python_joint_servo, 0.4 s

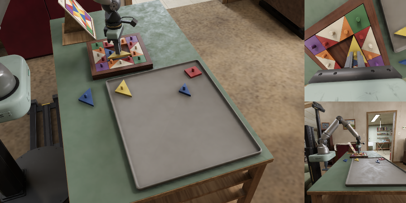R joints -19 36 -8 106 7 39 32, 532 118 62, 0 0 -100, -41 -91 0, 11. Torso joints 484. Base. Camera 394 -947 800, 18 68 -71, 95 -30 -5
arm.servo_j([-0.338, 0.620, -0.131, 1.849, 0.122, 0.680, 0.563])
arm.gripper.move(0.011)
torso.move(0.484)
base.move(0.000, 0.000, 0.000)

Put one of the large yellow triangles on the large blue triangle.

arm.servo_j([-0.337, 0.629, -0.129, 1.850, 0.123, 0.669, 0.561])
arm.gripper.move(0.000)
